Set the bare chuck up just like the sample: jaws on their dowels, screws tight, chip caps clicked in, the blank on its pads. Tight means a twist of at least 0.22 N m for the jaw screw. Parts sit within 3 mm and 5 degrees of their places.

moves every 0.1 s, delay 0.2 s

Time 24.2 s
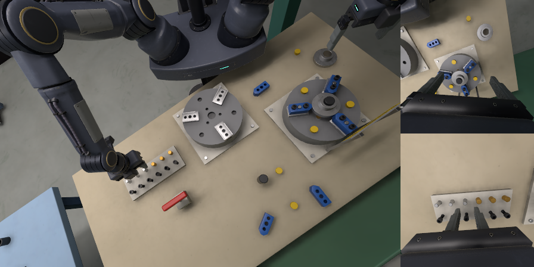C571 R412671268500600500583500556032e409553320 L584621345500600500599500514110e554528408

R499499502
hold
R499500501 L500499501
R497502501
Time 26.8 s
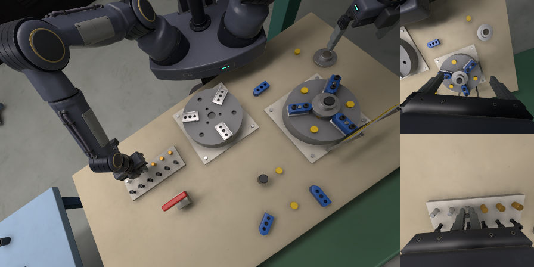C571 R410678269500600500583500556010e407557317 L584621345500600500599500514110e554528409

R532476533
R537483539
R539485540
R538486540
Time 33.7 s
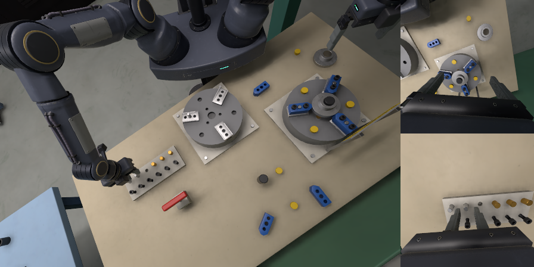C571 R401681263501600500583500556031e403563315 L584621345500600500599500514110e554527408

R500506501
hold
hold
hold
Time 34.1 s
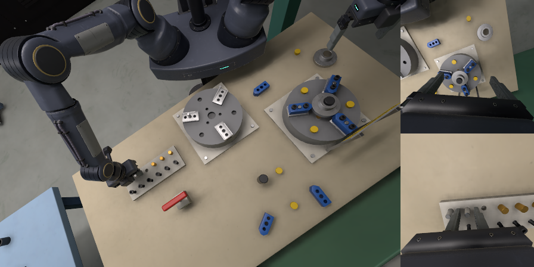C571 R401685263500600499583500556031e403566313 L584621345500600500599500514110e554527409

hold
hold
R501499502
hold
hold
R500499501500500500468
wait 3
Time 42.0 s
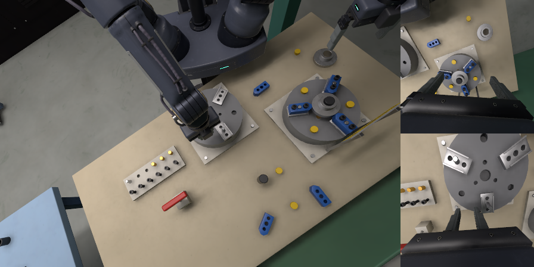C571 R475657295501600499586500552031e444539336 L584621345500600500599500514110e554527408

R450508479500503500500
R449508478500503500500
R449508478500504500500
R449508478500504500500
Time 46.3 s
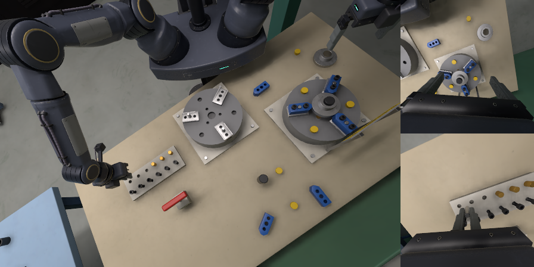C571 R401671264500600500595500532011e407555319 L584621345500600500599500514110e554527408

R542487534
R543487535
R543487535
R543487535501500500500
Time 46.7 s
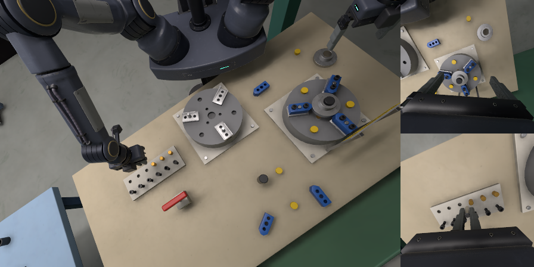C571 R419666278500600500595500532011e415544327 L584621345500600500599500514110e554527408

R541487535
R542487536e524483521
R541487536
R541487536
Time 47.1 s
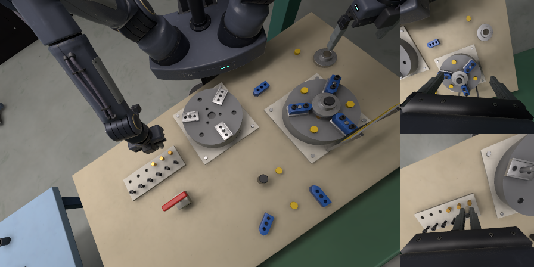C571 R437660292500600500595500532011e425537335 L584621345500600500599500514110e554527408

R541487537
R540487536
R541489537
R540493537
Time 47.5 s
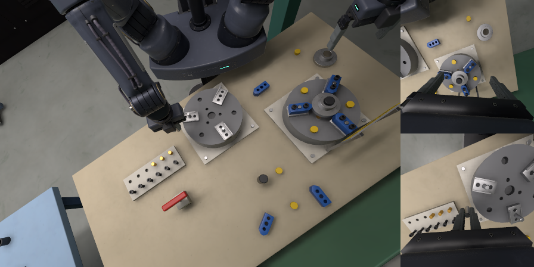C571 R455655307500600500595500532011e433531345 L584621345500600500599500514110e554527408

R540497539
R540500539
R539502539
R539502539
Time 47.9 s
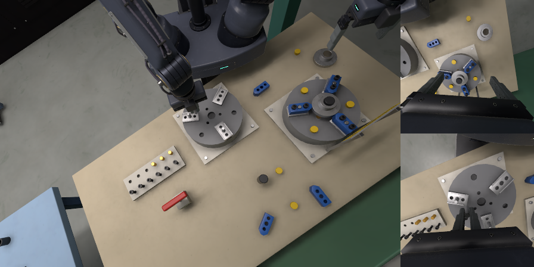C571 R472653322500600500595500532011e442529353 L584621345500600500599500514110e554527408

R533508534
R525517526
R514521515
R505519506
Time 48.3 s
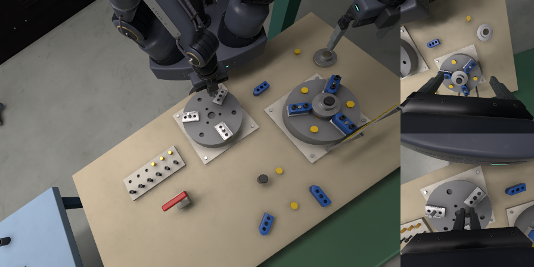C571 R486655335500600500595500532011e451530358 L584621345500600500599500514110e554527408

R500512502
hold
R499500501500500500500
hold
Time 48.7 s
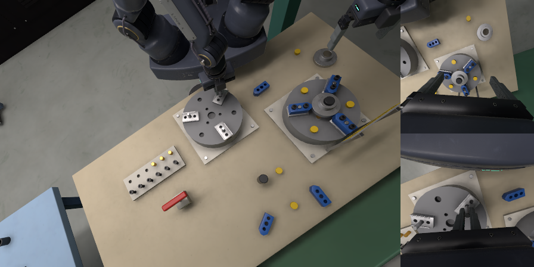C571 R490663339500600500595500532011e460534356 L584621345500600500599500514110e554527408

R499499500
hold
hold
R498499500
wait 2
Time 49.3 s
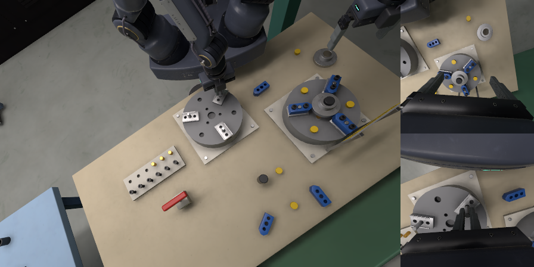C571 R490662339500600501595500532011e460534356 L584621345500600500599500514110e554527408

hold
R498500501
hold
R498502501
R499503501
R499504501
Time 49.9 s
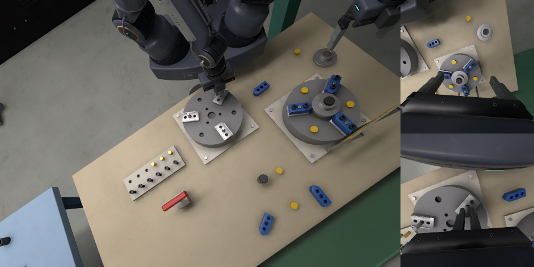C571 R490663339500600501595500532011e460534356 L584621345500600500599500514110e554527408

R499505501
R498505501
R498506501
R498506501
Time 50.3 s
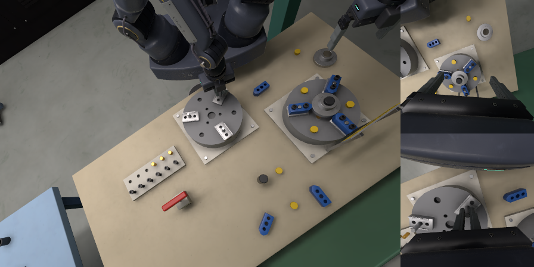C571 R490664339500600501595500532011e461535355 L584621345500600500599500514110e554527408

R498505501
R498504500
R498503500
R499499501
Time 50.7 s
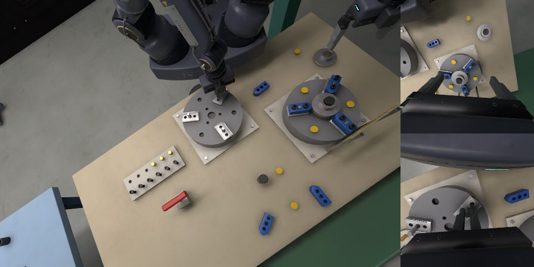C571 R490666339500600501595500532011e463536354 L584621345500600500599500514110e554527408

hold
hold
R498500500
hold
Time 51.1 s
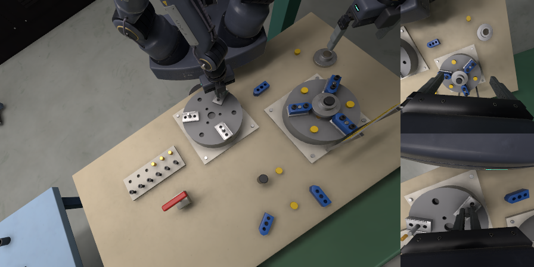C571 R490666339500600501595500532011e463536354 L584621345500600500599500514110e554527408

hold
R498500501500500500511
hold
hold
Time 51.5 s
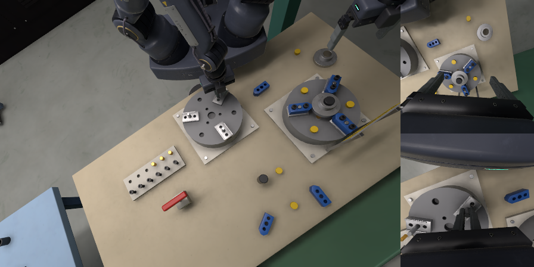C571 R490666339500600501595499532011e463536354 L584621345500600500599500514110e554527408

hold
R499499500
hold
R499498500
R499489501
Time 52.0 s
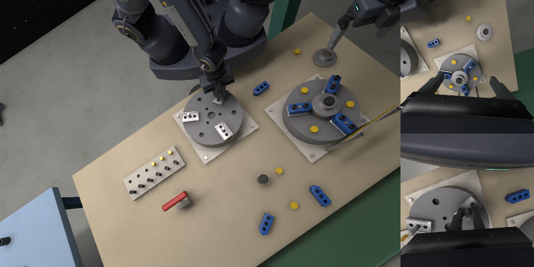C571 R489666339500600501595500532022e463536354 L584621345500600500599500514110e554527408

R500478502500498500500
R506472504500487498500
R515474506501474496534
R527486510502463494500
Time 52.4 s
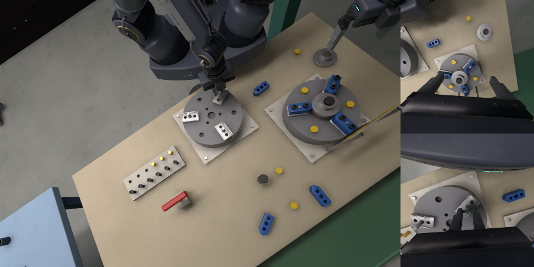C571 R490659340501600501592499539022e457532357 L584621345500600500599500514110e554527408

R536502514502457493500
R541512516501454492500
R541514516500454491500
R541514516499454490500
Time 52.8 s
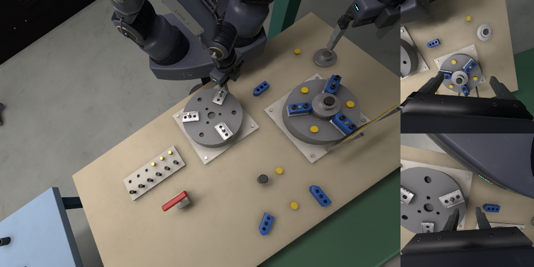C571 R505658345508600506554491583053e457535350 L584621345500600500599500514110e554527408

R540515516498455489500
R541515516497454488500
R540516516496455488500
R531521513496460489500
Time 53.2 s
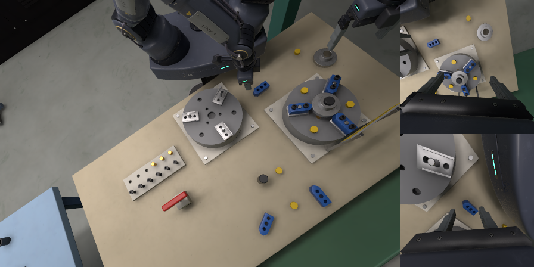C571 R522665351516598512489490599056e465545340 L584621345500600500599500514110e554527408

R522528509496465490500
R510527505497478493500
R502520502498491496500
R499511501
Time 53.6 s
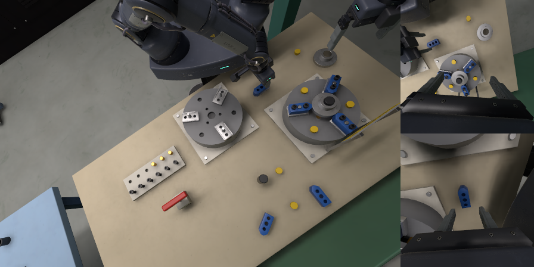C571 R532674355521596516445498583056e471555333 L584621345500600500599500514110e554527408

R498504501500500500500
R499500500500500500500
R499499500
R499500500
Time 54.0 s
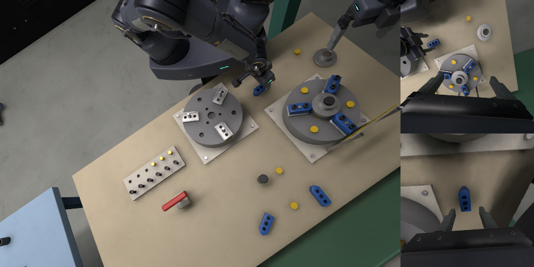C571 R532678355522596516441500581056e474559332 L584621345500600500599500514110e554527408

R500507499
R500516497
R500521498
R499521499
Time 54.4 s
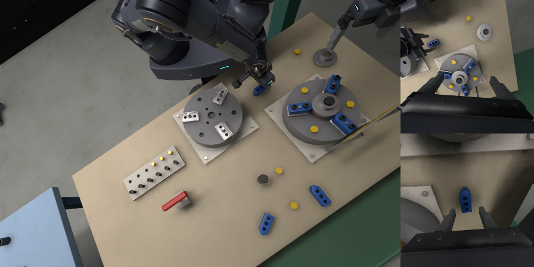C571 R533681354522596516441500581056e475561331 L584621345500600500599500514110e554527408

R499517501
R499511501
hold
hold
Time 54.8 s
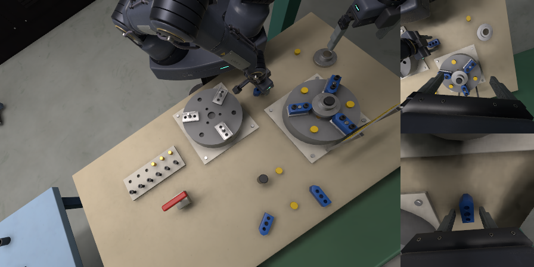C571 R533689354522596516441500581056e479566331 L584621345500600500599500514110e554527408

hold
R499500500500500500460
R499500500500500500460
R499499501500500500460
R499499501
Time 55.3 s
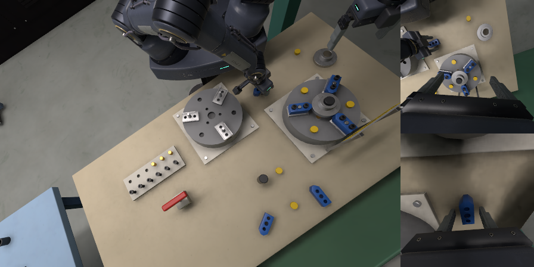C571 R533689354522596516441500581056e479567330 L584621345500600500599500514110e554527408

R499499501500500500460
R499500501500500500470
hold
hold
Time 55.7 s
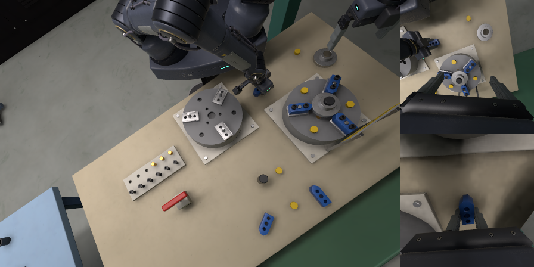C571 R533689354522596516441500581030e479567331 L584621345500600500599500514110e554527408

R499494501500499500500
R499482501
R493469498500497500500
R481460494499492500500
R469458490500488500500
